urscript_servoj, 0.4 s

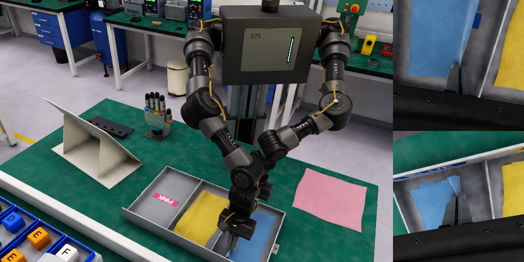R joints 78 8 -123 55 -54 -7 -4, 644 -199 38, 22 -14 -97, -54 -84 0, 2. L joints 68 -12 -107 65 -58 -24 131, 494 -103 37, 21 -14 -97, -54 -84 0, 2. Torso joints 885. Base. Camera 1202 -369 924, -80 7 -59, 8 100 1
servoj([1.3576, 0.1398, -2.1407, 0.9645, -0.9342, -0.1174, -0.0708]) # right
rq_move(250) # right
servoj([1.1952, -0.2032, -1.8748, 1.1349, -1.0113, -0.4152, 2.2852]) # left
rq_move(250) # left
set_torso([0.885])
set_base([0.000, 0.000, 0.0000])

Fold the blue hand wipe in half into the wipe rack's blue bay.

servoj([1.3406, 0.1503, -2.1450, 0.9642, -0.9169, -0.1276, -0.0771]) # right
rq_move(251) # right
servoj([1.1754, -0.2190, -1.8836, 1.1102, -0.9961, -0.4223, 2.2750]) # left
rq_move(249) # left
